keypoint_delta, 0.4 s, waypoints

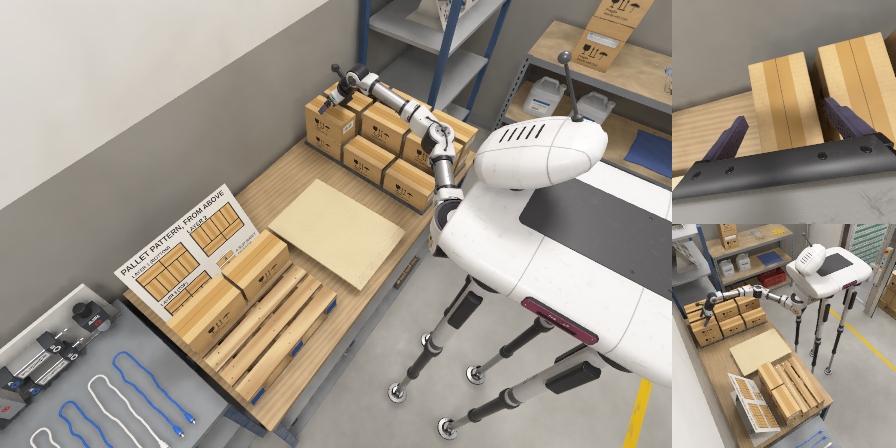R -18 978 1253, -43 82 37, 64 -1 77, 107. Base. Camera 2081, 0 83 56, 100 0 0

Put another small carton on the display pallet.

R500532500
